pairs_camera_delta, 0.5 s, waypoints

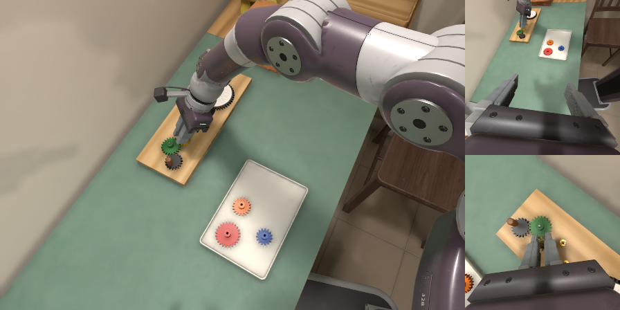R -130 -49 770, -43 56 71, -38 -83 41, 14. L -96 336 349, 12 -37 92, 91 42 5, 94. Base. Camera 1542, -5 -43 -90

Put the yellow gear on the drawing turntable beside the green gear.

R: position x=+0 y=+3 z=+5 rotation rx=+0.0 ry=+0.0 rz=+0.1 grip=-14 | L: position x=+0 y=+0 z=+0 rotation rx=+0.1 ry=+0.0 rz=+0.0 | base forward=+1 left=+0 turn_left=+0.0
